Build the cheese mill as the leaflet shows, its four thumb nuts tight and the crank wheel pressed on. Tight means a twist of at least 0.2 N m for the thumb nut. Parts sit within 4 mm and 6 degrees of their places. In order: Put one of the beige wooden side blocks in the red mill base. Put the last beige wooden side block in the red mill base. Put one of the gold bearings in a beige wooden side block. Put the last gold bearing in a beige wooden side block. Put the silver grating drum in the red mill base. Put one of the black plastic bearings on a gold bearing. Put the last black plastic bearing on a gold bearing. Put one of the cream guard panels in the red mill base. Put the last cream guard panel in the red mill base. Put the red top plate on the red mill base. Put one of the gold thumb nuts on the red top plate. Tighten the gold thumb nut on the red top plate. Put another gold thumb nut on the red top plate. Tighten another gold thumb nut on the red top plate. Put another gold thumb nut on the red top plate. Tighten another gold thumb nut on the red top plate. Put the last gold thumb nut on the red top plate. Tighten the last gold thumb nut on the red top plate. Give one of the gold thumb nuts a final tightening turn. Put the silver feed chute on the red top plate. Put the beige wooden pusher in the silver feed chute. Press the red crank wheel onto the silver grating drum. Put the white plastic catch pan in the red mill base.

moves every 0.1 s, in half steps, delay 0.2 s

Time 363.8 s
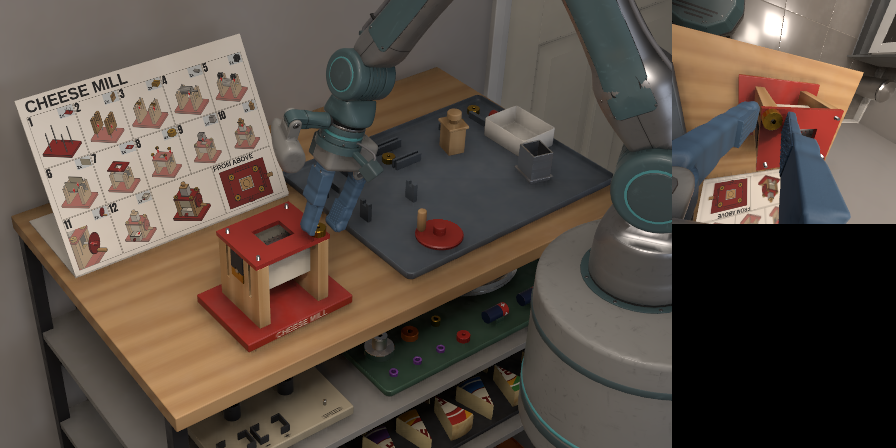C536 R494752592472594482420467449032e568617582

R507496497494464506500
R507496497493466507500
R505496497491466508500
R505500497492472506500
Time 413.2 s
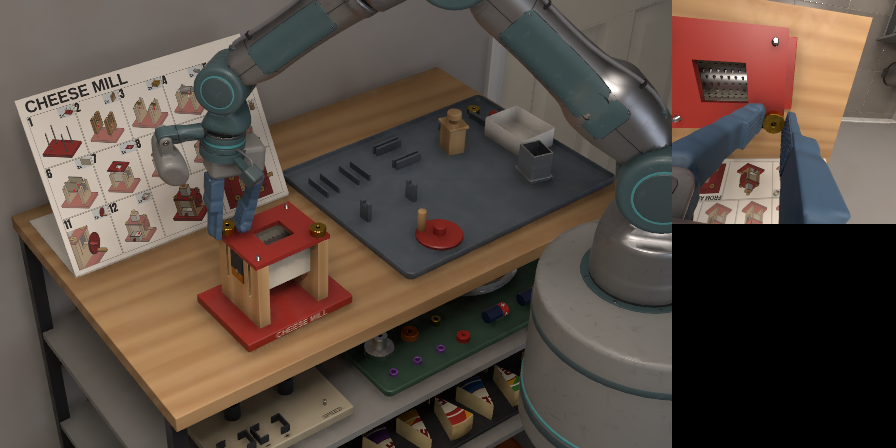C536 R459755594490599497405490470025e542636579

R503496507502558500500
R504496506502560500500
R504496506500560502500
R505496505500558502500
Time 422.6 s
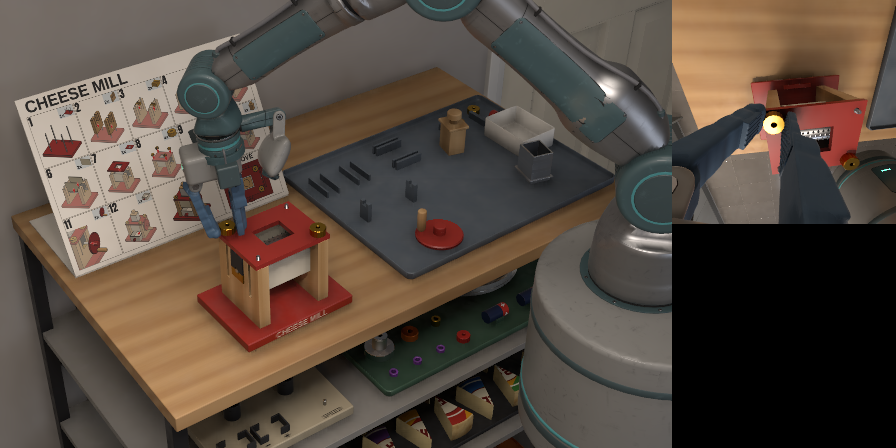C536 R466755595510599502598490517024e539640579

R502496492500560500500
R501496492500560500500
R500496492500558500500
R500496492500558500500
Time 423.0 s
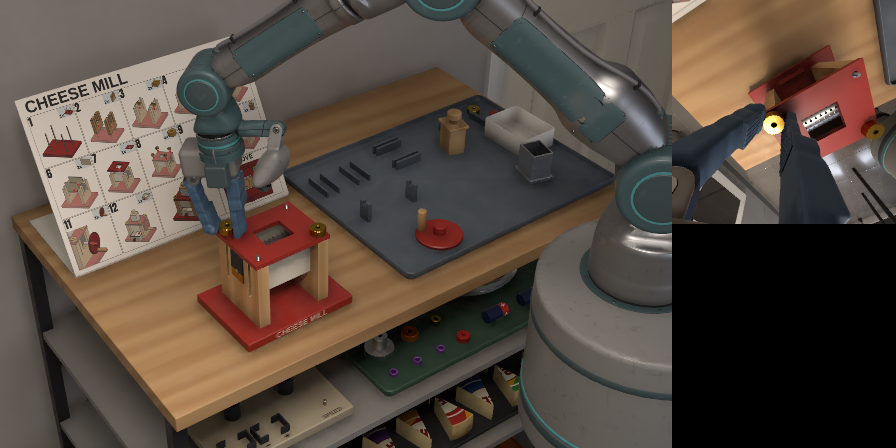C536 R466755594510599497596489474024e539640579

R499496492500558500500
R498496492500558500500
R497496492500558500500
R498496494499560501500
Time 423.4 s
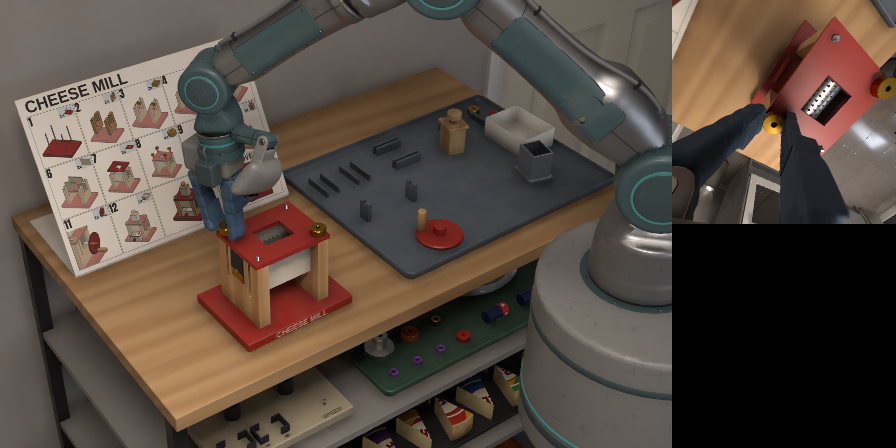C536 R465755592509599494577489437024e539640580

R497496494499560501500
R496496495500558500500
R496496495500558500500
R495496496500558500500
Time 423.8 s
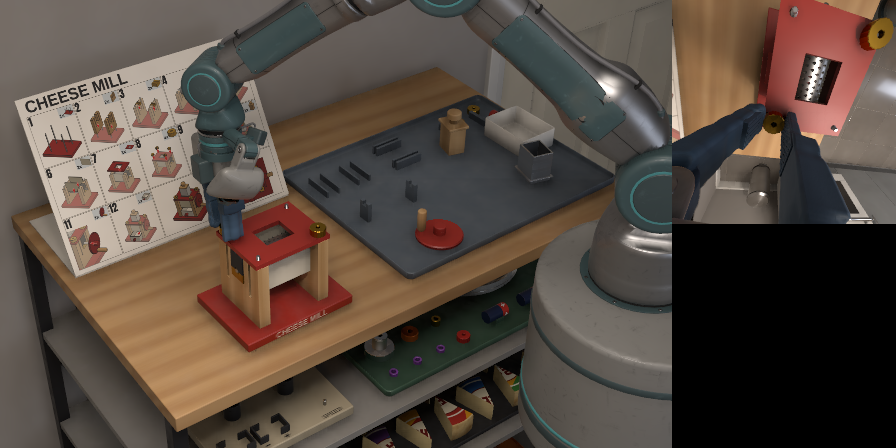C536 R464755592505599490543489410024e540639580

R495496496499558502500
R495496497500558502500
R494496497500558500500
R494496498500560500500
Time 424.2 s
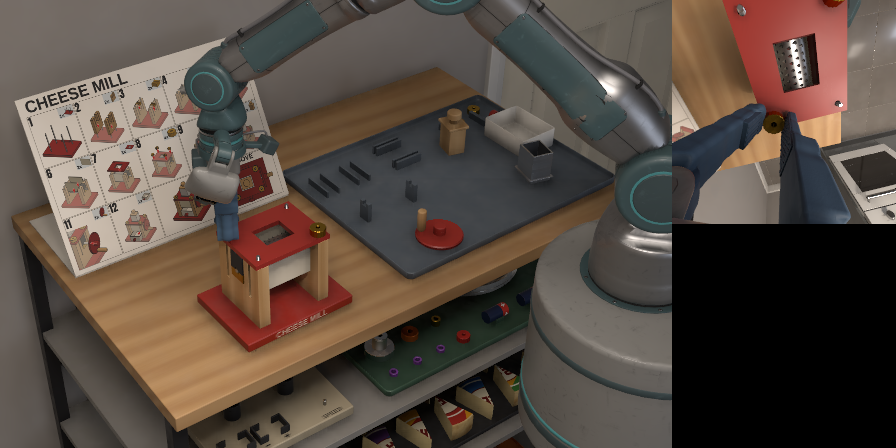C536 R463755591500599489502489401024e540638580

R494496499500560500500
R494496501500558502500
R494496502501558502500
R495496503501558502500
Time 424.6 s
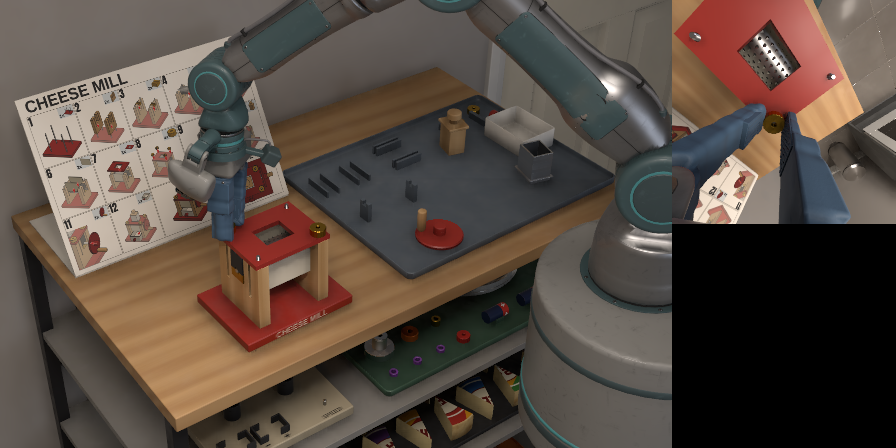C536 R461755592496599490460489409024e541638580

R495496503500558500500
R495496504500558500500
R496496504501558501500
R498494506502558501500
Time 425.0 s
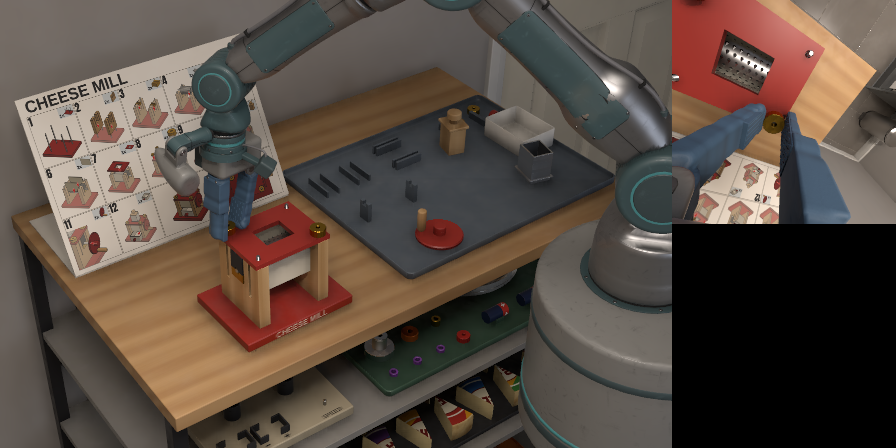C536 R460755592493599493426490433024e542637580

R499494504502558501500
R500494504499560502500
R500494506499560502500
R500494506500558500500
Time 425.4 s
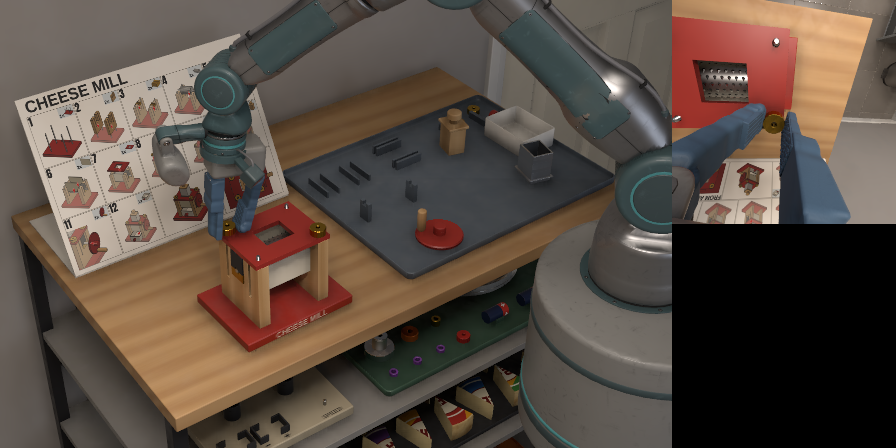C536 R459755594490599497405490470024e542636579

R501494506502558500500
R502494506502558500500
R502496506500560500500
R503496506500560500500
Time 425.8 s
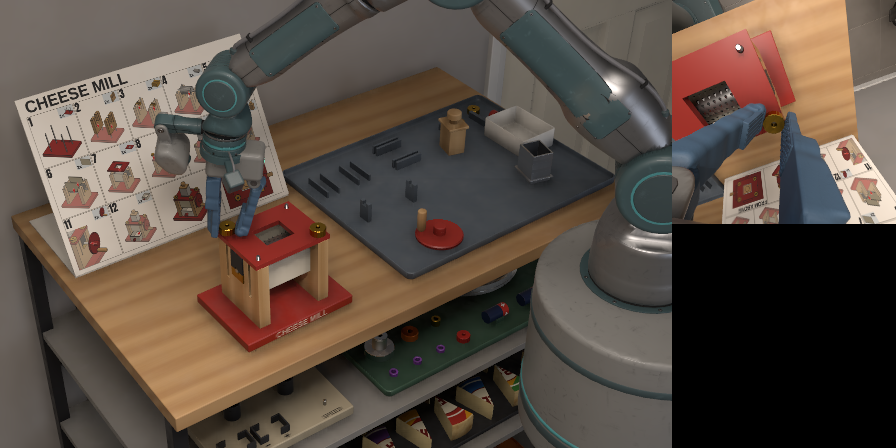C536 R459755595490599501401490512024e542636578

R504496505501558502500
R504496505501558502500
R505496504500558500500
R504496507500556500500
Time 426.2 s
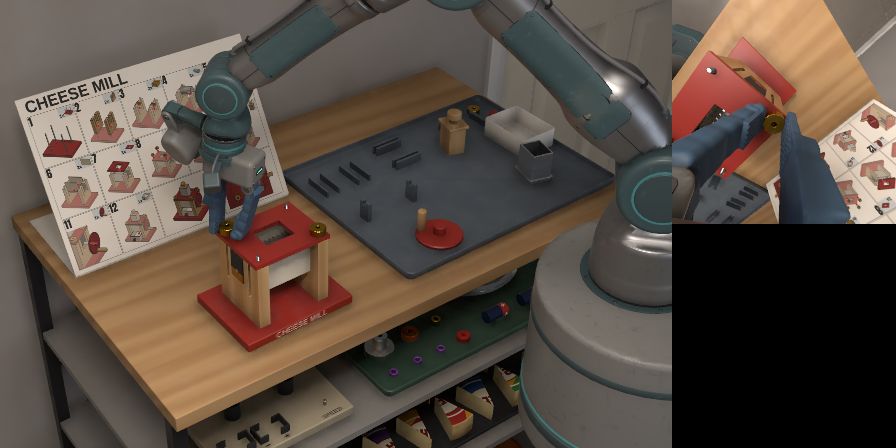C536 R460755596491599505415490552024e542636578

R504496505501544502500
R503496503501528501500
R503496503500520500500
R503496502500520500500
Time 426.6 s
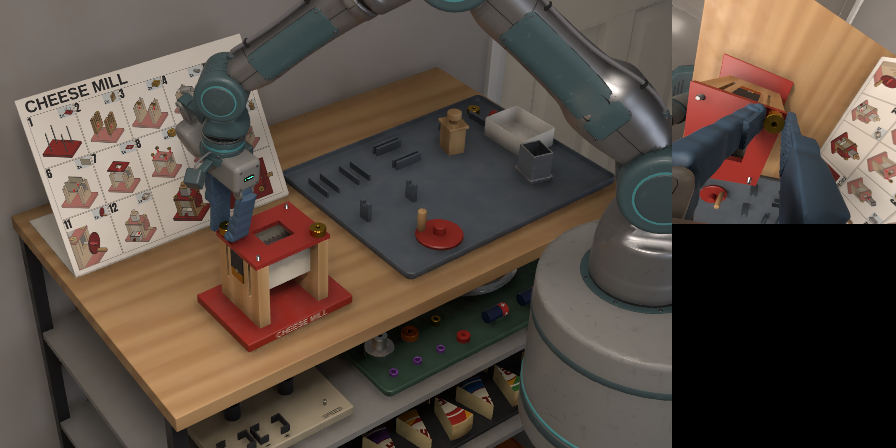C536 R461755597493599508436490576024e542636578

R503496502500520500500
R503496502502522501500
R505496503502534501500
R505496503502544501500
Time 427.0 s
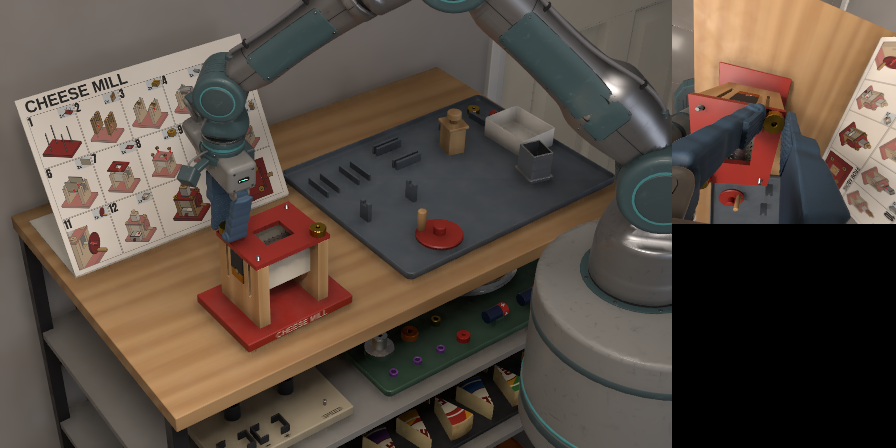C536 R461755598495599509448490585024e542636577

R505496503500534500500
hold
hold
hold
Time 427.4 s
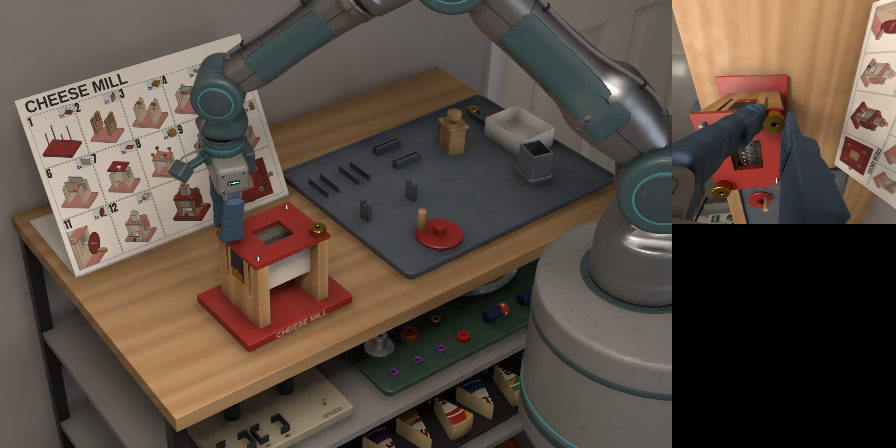C536 R462755598497600510469490594024e541637577

R499496502502498501515
R499496502502498501510
R502496501
R506496500500500500500
R504496499
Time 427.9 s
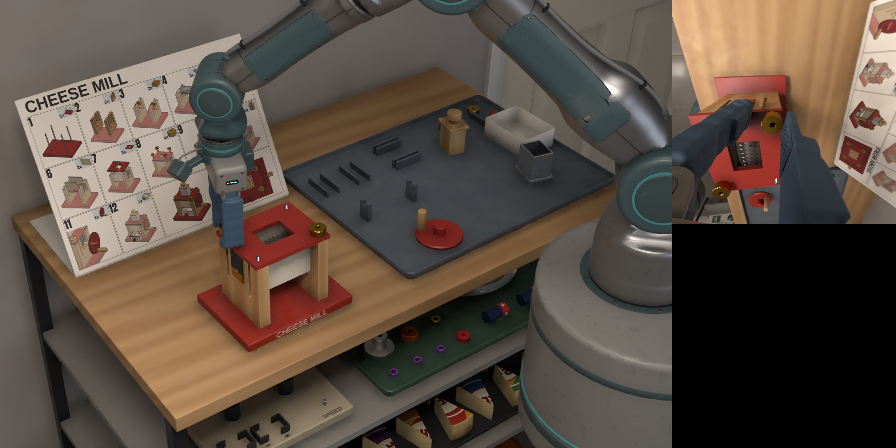C536 R461755598497599510468489594034e541637577

hold
R502498501
R503498505
R501498504500482500500
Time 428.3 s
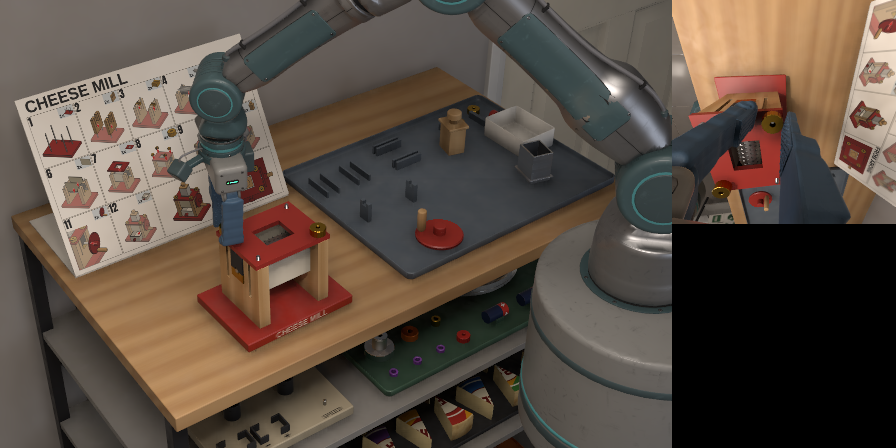C536 R461755598497599510468489594034e541637577

R496496499500452500500
R494496494500430500500
R493496492500422500500
R494496491499422502500
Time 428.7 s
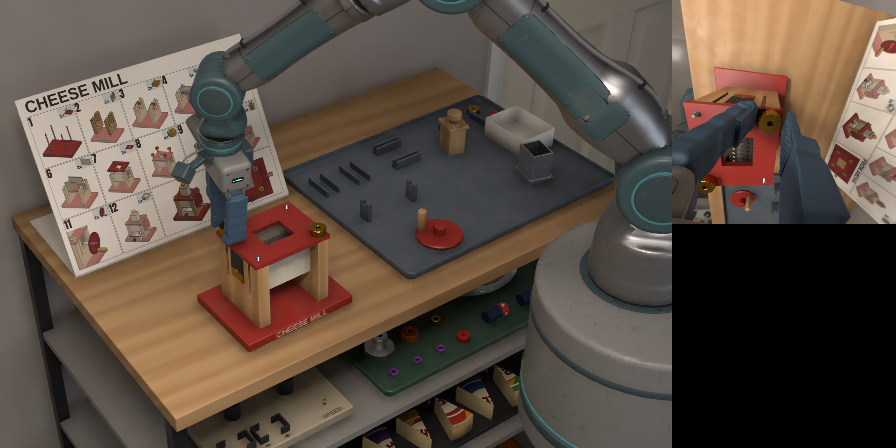C536 R460755598494599509443490581034e541637578

R494496489499422501500
R497496490500420500500
R497498488500420500500
R501498487500422500500
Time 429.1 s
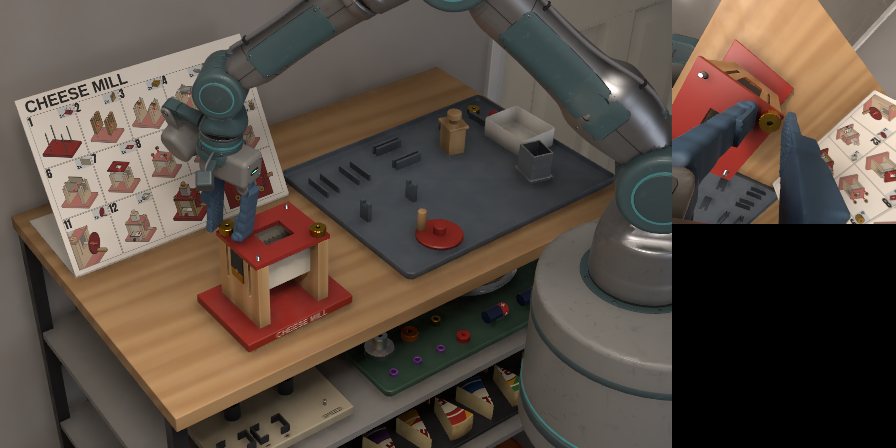C536 R458755596491599504408490537034e542636578

R504496486499422502500
R506496487498420502500
R506496488500420500500
R506498489500422500500
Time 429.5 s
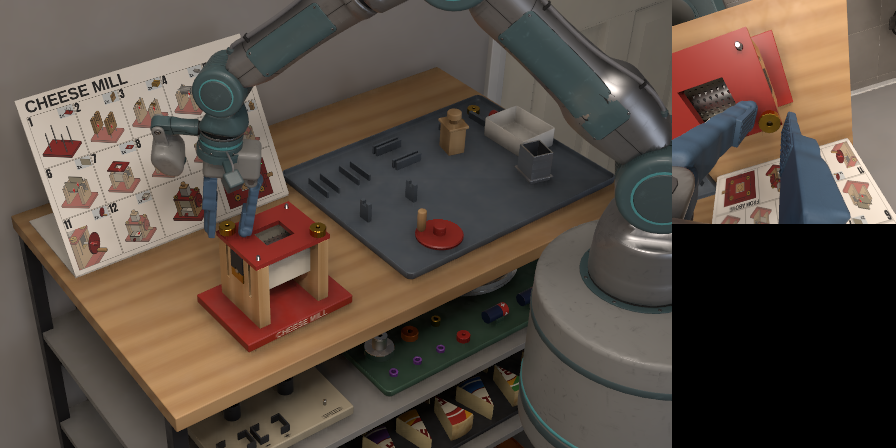C536 R458755594489599498402489481034e542636579

R506498487500422500500
R511496490500420500500
R513496492500420500500
R514496494499422499500
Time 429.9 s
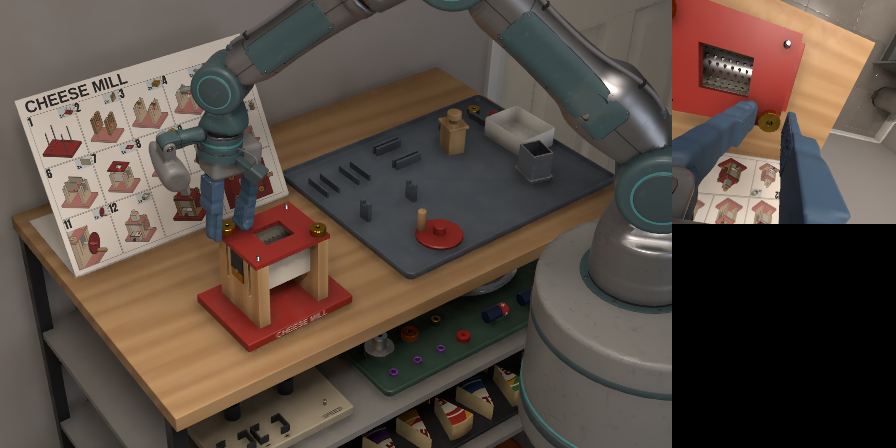C536 R459755591492599493428490431034e542637579

R513498494499422498500
R514498496500422500500
R514498498500420500500
R516498498500420500500
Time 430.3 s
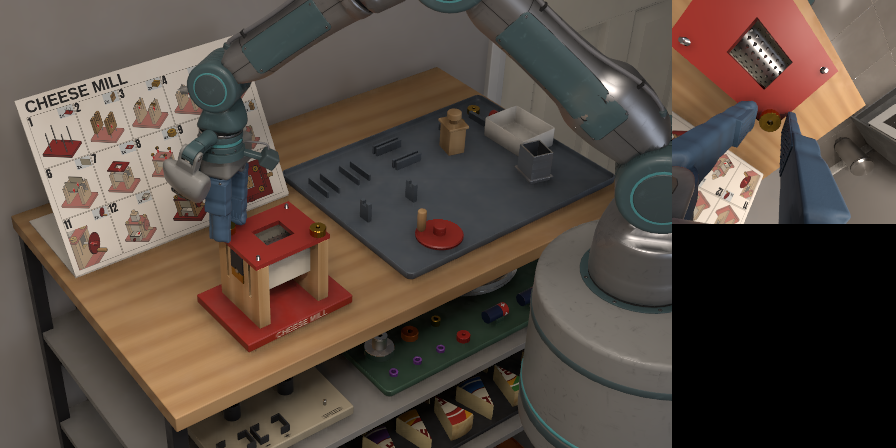C536 R461755590498599490476490403034e541638580

R516498500498422500500
R516498500498422500500
R515498504500422500500
R513496506500422500500
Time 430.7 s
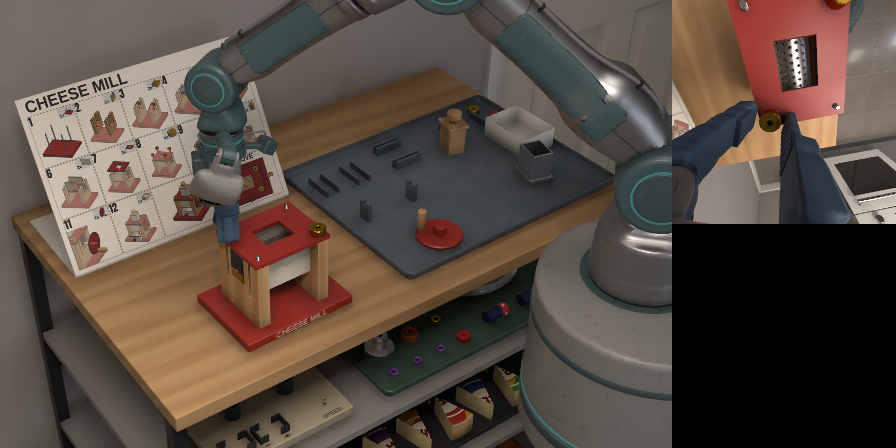C536 R464755590503599490533489406034e540638580

R512496508500422500500
R512496508500420500500
R511498509502420501500
R508496509500422500500
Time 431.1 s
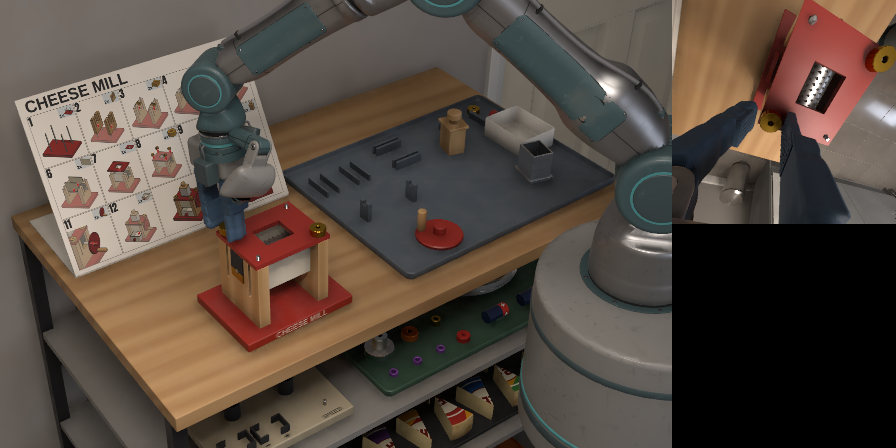C536 R466755592508599493578489439034e540639580

R506496510502422499500
R505496511502422499500
R505496511500422500500
R501496510500422500500
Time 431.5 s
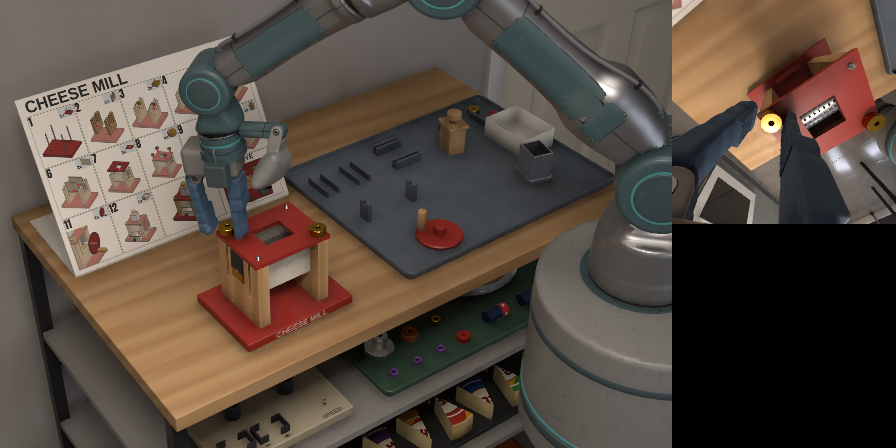C536 R467755594511599499599489491034e539639579

R498498510500420500500
R497498508500420500500
R496498507500422500500
R496496505502440501500
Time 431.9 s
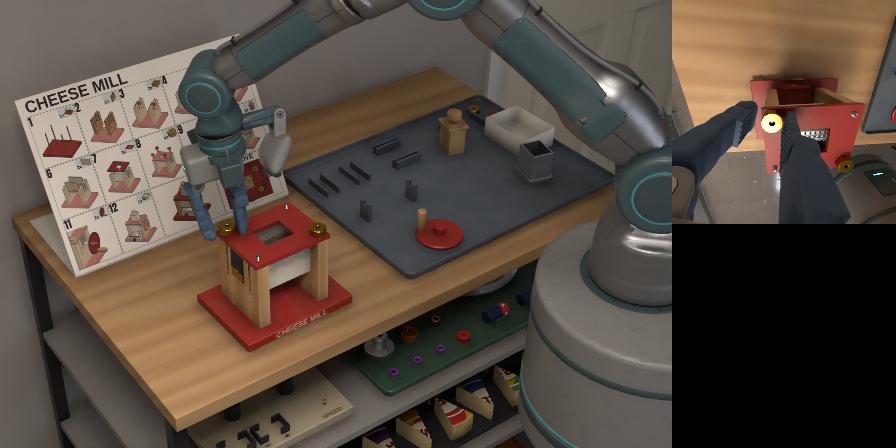C536 R466755596510599504588489546034e539639578

R496496502502468501500
R500496500
hold
hold
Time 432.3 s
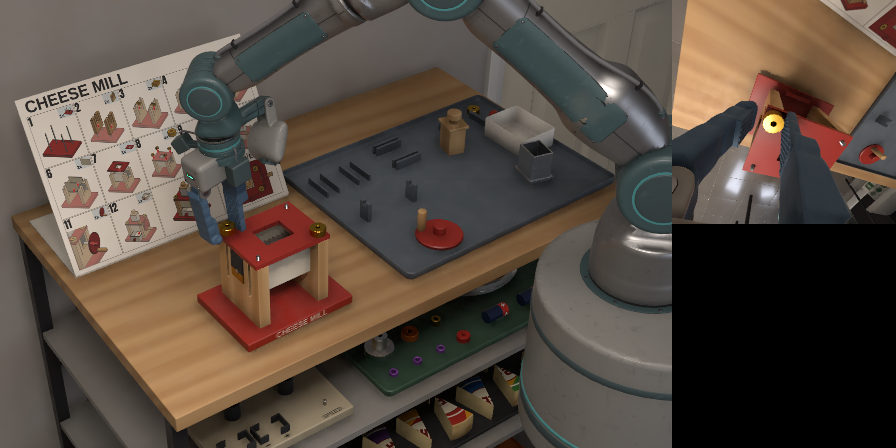C536 R465755597508599507571489569034e539639578

hold
R501498499499502501492
hold
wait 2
R501498499500500500474
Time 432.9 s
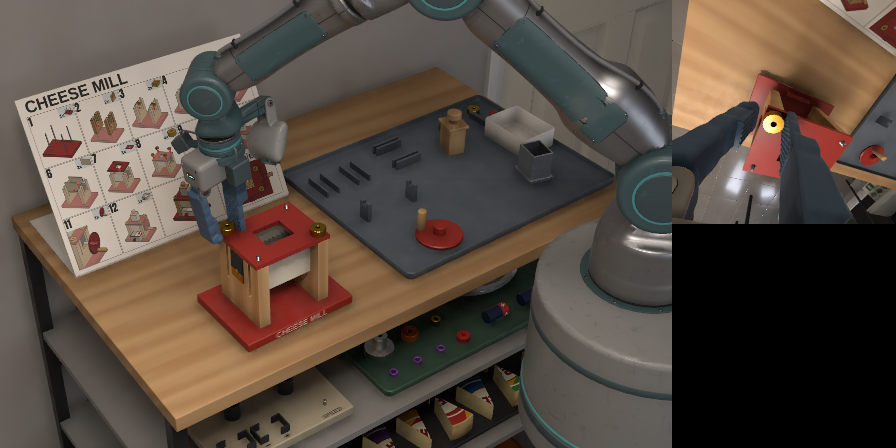C536 R465755597508599507572490569026e539639578

hold
hold
hold
hold
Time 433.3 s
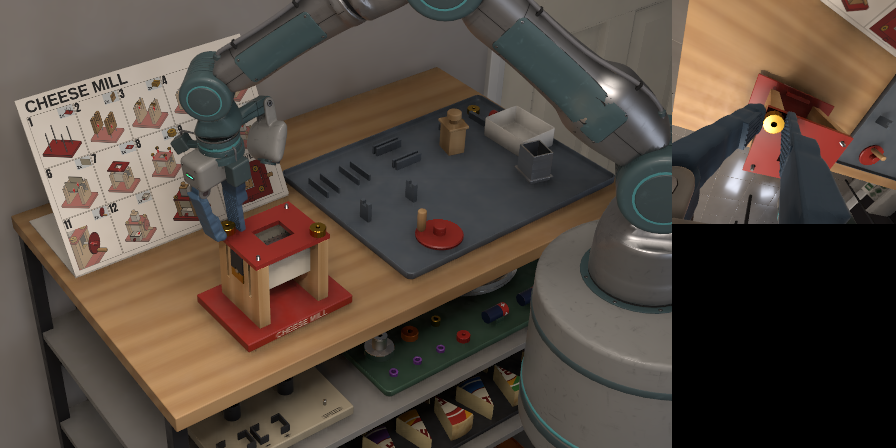C536 R465755597508599507571489569024e539639578

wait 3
R504498496501526501500
R505498494501550501500
R506498492500560500500
R505498492497560501500
R504498491499562502500
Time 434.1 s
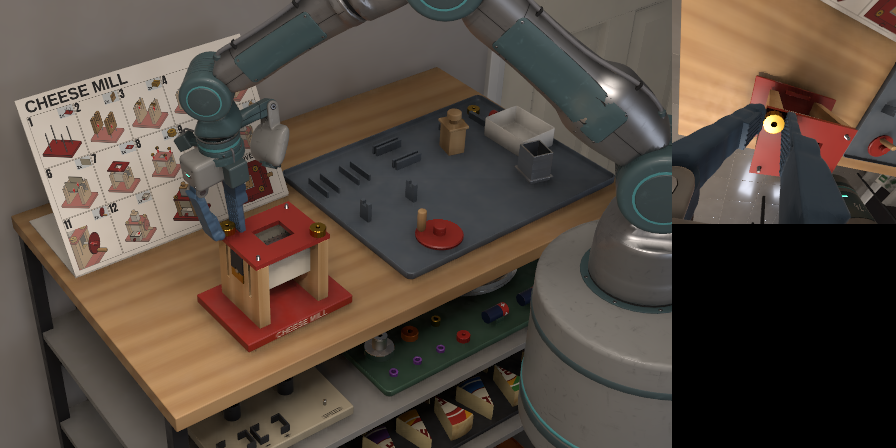C536 R466755596509599506585489552024e539640578

R503498491500562500500
R504496491500560500500
R503496490500560500500
R502496490500560500500
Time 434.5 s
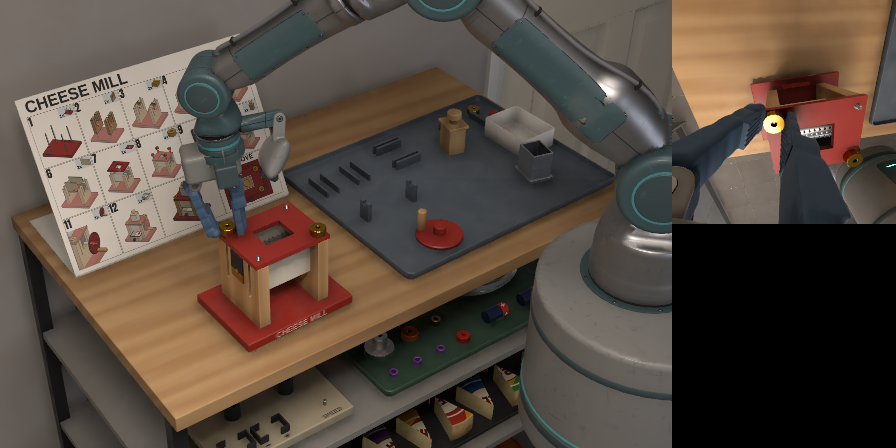C536 R466755595511599501599489512024e539640579

R501496490500560500500
R500496490498560500500
R501496489498560501500
R500496489500560500500
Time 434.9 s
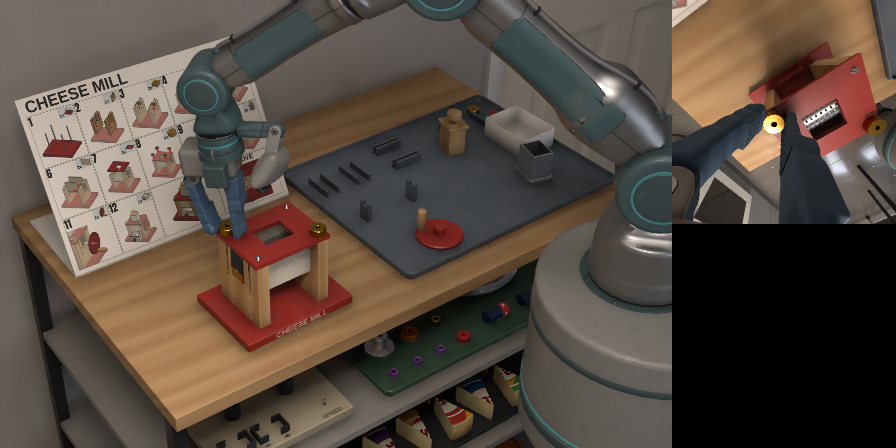C536 R466755594510599497595489469024e539640579

R500496491500560500500
R497496492500558500500
R496496493499558501500
R497496494499560501500
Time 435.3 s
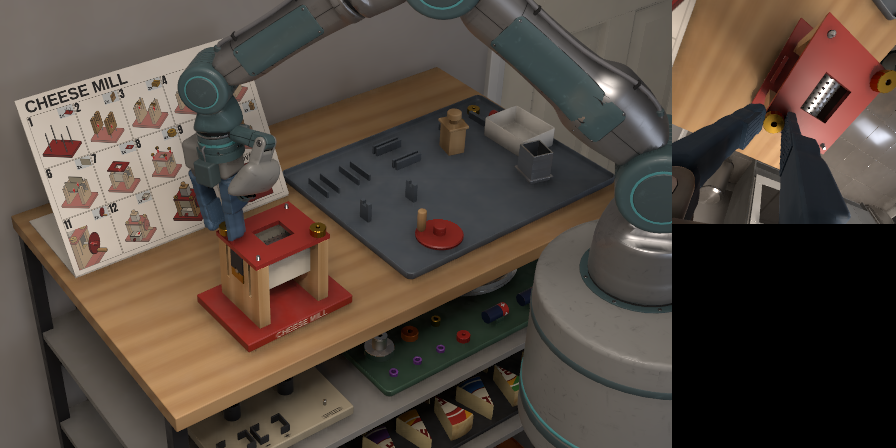C536 R465755592508599493573489433024e539640580

R496496495499560502500
R496496495500560500500
R495496496500560500500
R495496496500560500500
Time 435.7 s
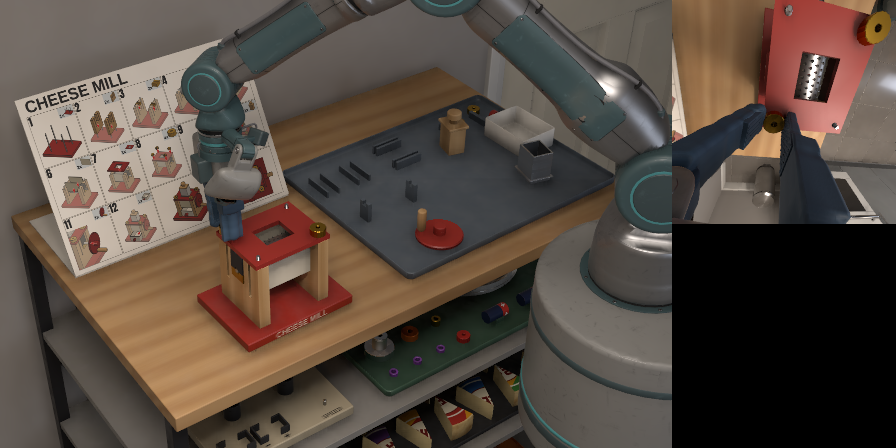C536 R464755592504599490539489409024e540639580

R495496497500560502500
R494496497500558502500
R494496498500558502500
R494496499500560500500
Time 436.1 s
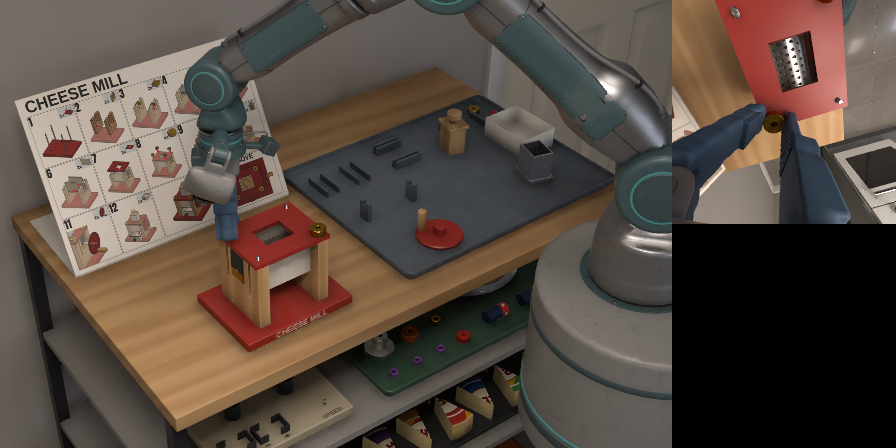C536 R462755591500599490497490401024e541638580

R496496501500560500500
R496496501500560500500
R496496502501560502500
R497496502501560502500
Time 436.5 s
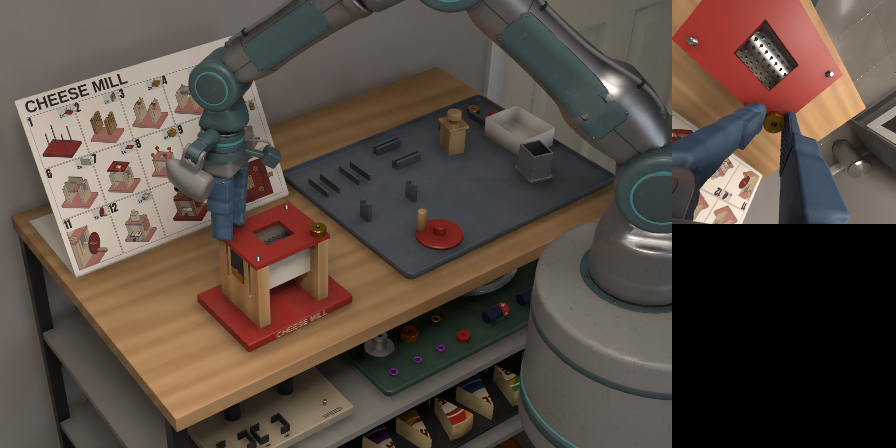C536 R461755592496599491456490411024e541637580

R497496502500558500500
R497496503500558500500
R496496505500560500500
R497496505499560502500
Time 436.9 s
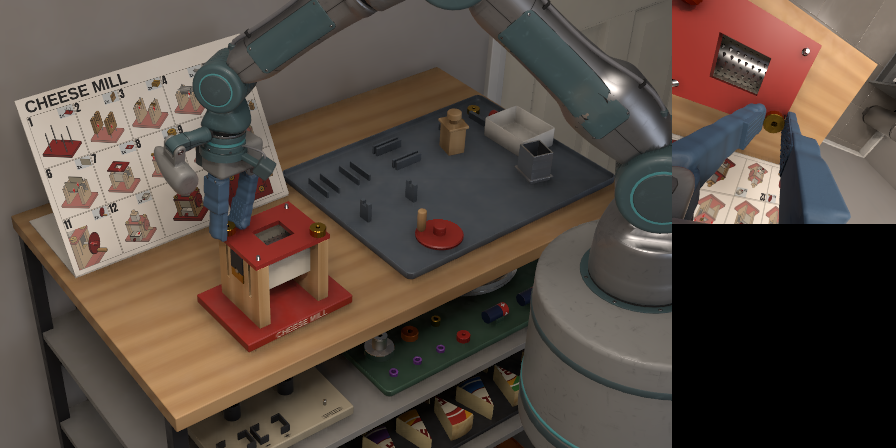C536 R460755593492599493423490437024e542636580

R499496506499560502500
R500496506502560501500
R500496506502560501500
R501496506500558502500
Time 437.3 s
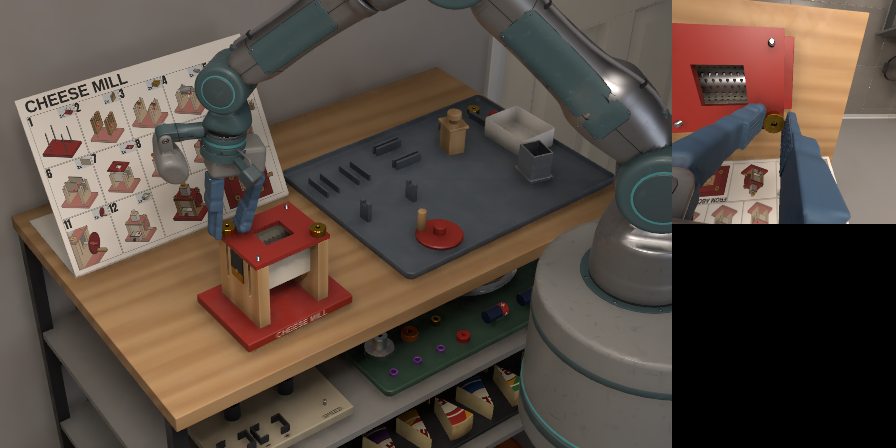C536 R459755594490599497404490475024e542636579

R502496506500558502500
R502496506500560500500
R503496506500560500500
R503496505500560500500
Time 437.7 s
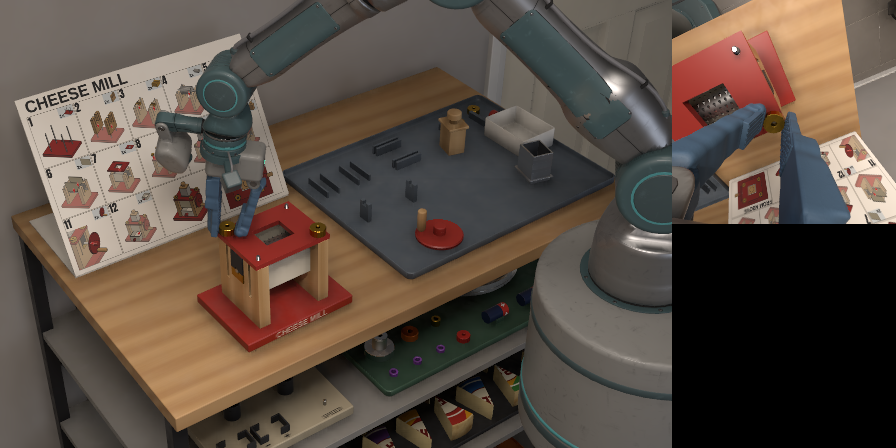C536 R459755595490599502402490517024e542636578

R504496505501560502500
R506494503501560502500
R506494506500558500500
R507494505500558500500
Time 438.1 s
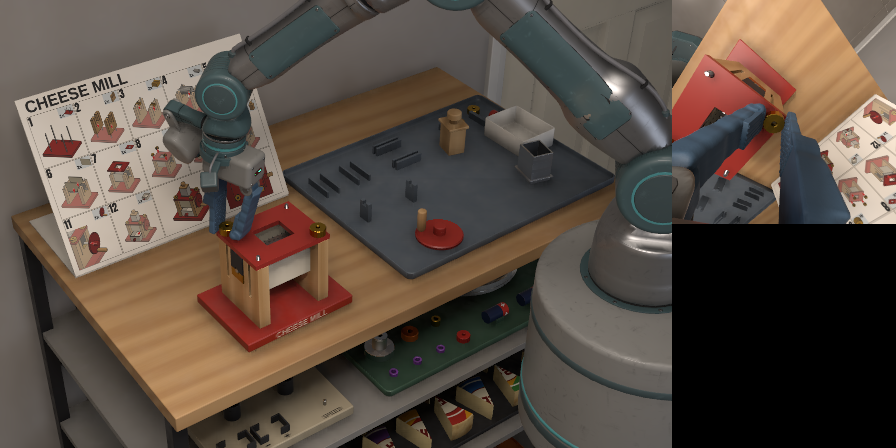C536 R460755597491599506418490557024e542636578

R507496504500560500500
R508496503500560500500
R508496503500556500500
R506496501500536500500
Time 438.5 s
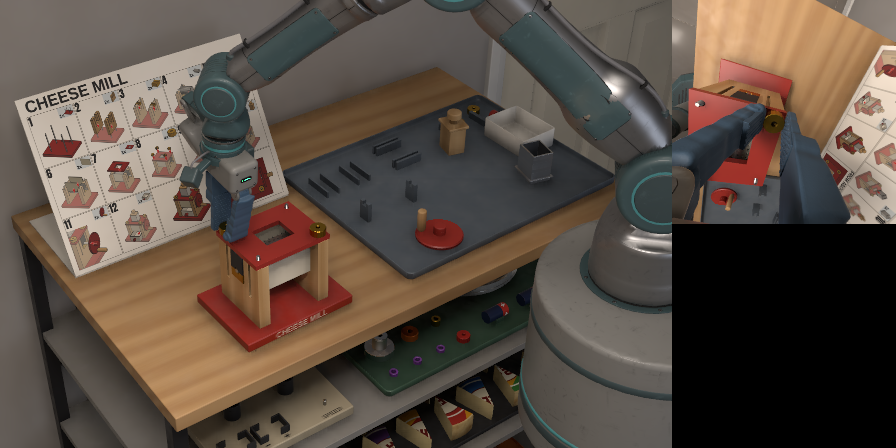C536 R461755598495599509449490585024e542636577

hold
hold
hold
R502496501500500500515
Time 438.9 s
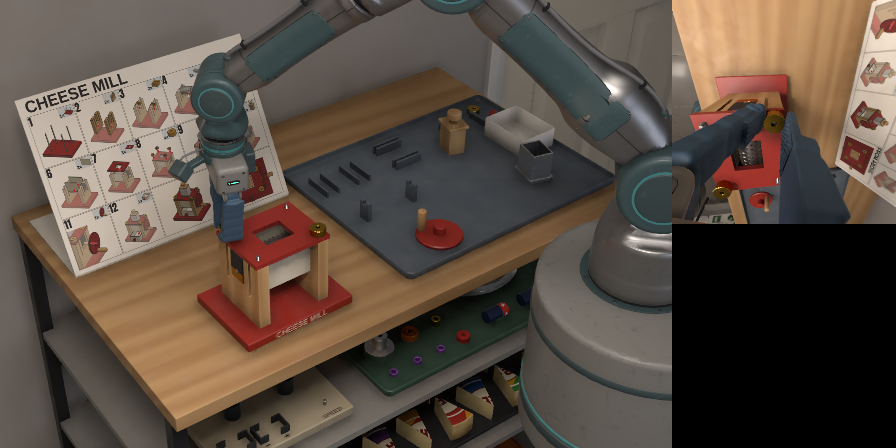C536 R462755598497599510468490594024e541637577

R502496501500500500510
hold
R504496499
hold
hold
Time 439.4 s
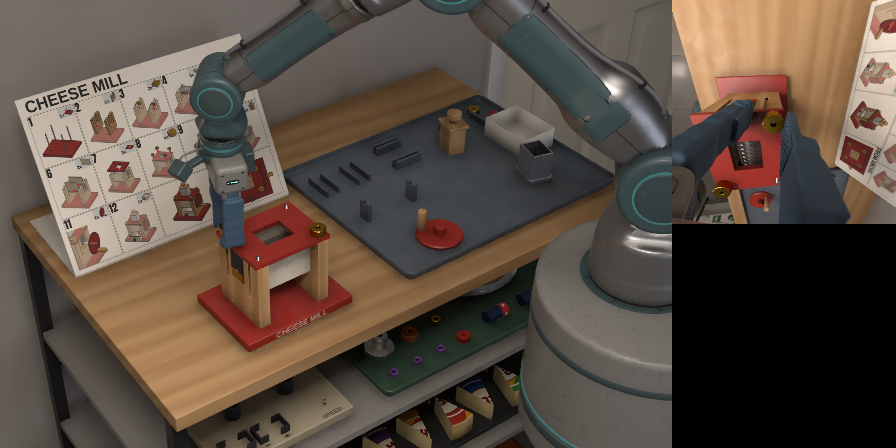C536 R461755598497599510468490594033e541637577

R502496501
R503496505
R501498504500482500500
R496498501500452500500
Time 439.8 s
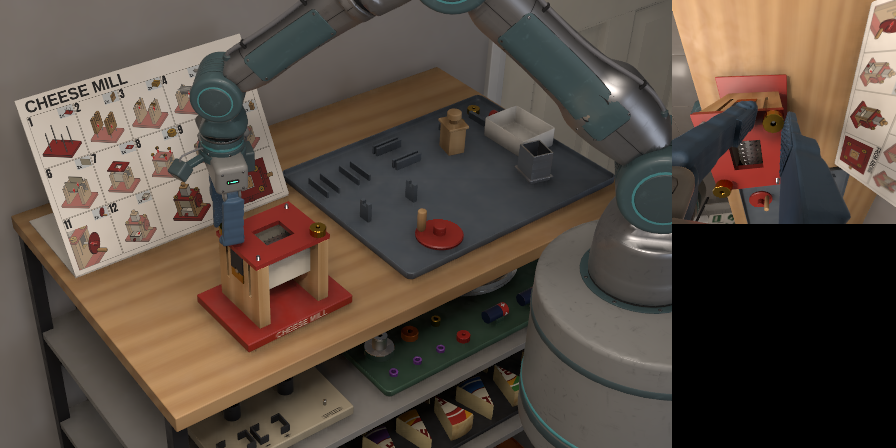C536 R461755598497599510468490594034e541637577

R493498495502430501500
R493496492502422501500
R493496488499420502500
R494496489499420502500
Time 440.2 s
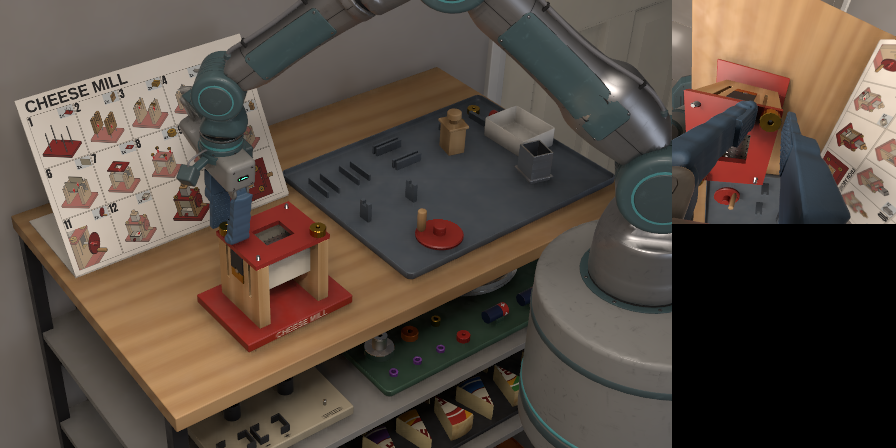C536 R460755598493599508431489572034e542636578

R497498490500422500500
R500498488500422500500
R501498487500420500500
R501496489498420501500
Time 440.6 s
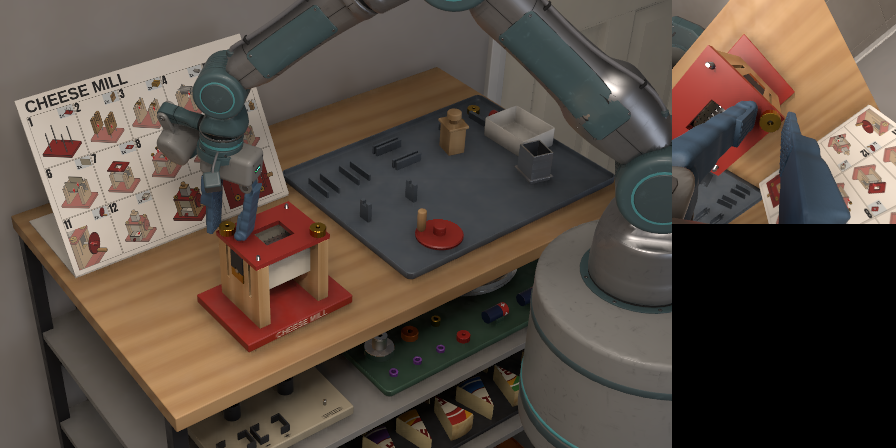C536 R458755596490599503403490524034e542636578

R502496488498422500500
R504496488500422502500
R508496489500420502500
R510496488500420500500
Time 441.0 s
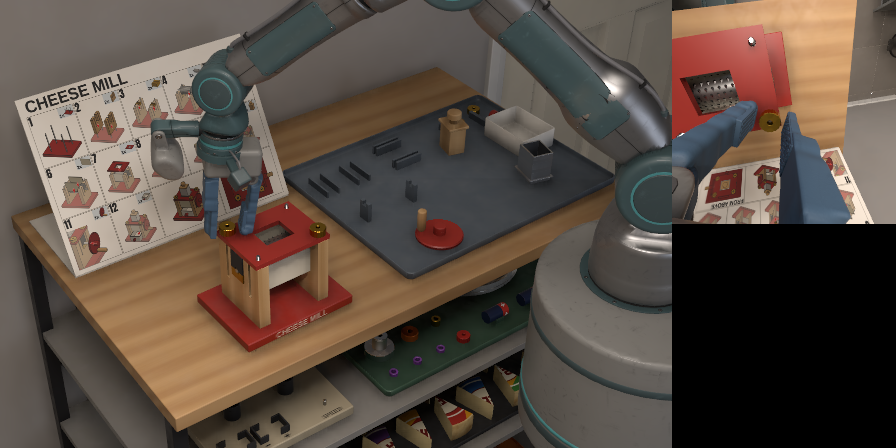C536 R458755593490599497406490467034e542636579

R509498491500420500500
R510498492500422500500
R514496494499422499500
R515496493499422498500
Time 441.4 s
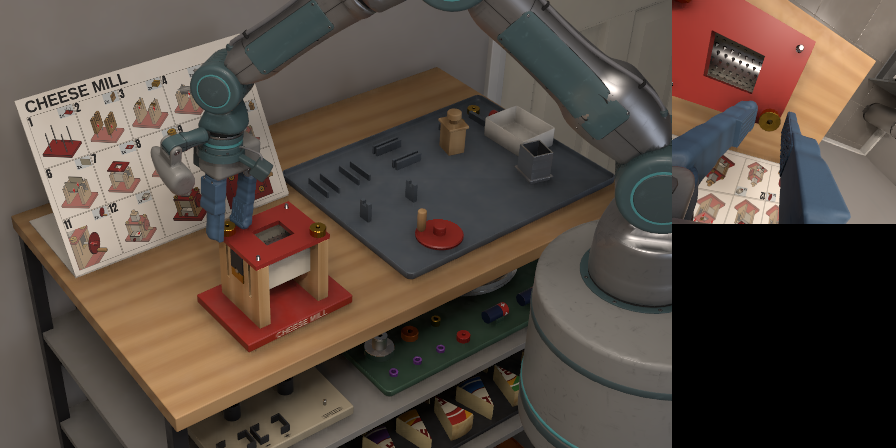C536 R459755591493599492439490421034e541637580

R516496495500420500500
R514498496500420500500
R514498498500420500500
R514498500500422500500
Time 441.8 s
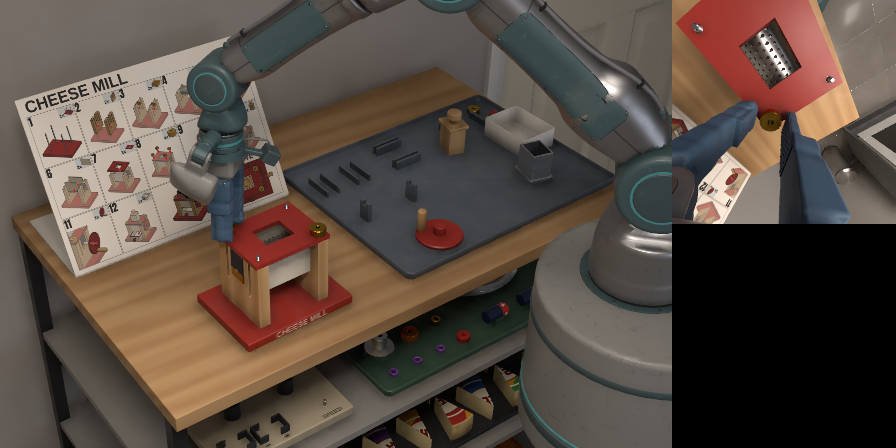C536 R462755590499599490492490401034e541638580

R516498502500422500500
R516496503500422500500
R513496504500420500500
R513496506500420500500
